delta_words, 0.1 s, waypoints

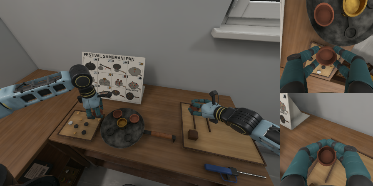R 286 449 363, -26 57 78, 95 0 32, 0, tips 19 -4 130, 19 7 130, -19 30 131, -19 -29 131. L -211 457 318, 0 100 0, 18 0 -98, 31, tips 19 24 130, 19 -23 131, -19 -24 130, -19 23 131. Base. Head 12 45. Camera 583, 0 71 71, 100 0 0

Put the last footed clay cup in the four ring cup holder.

R left 89 up 7 near 44 ccw 16t500509496i500485493m500483496r500517496 L right 48 up 1 near 54 ccw 13 close 15t500491497i501515495m501516495r501486495 B500500500 E502500
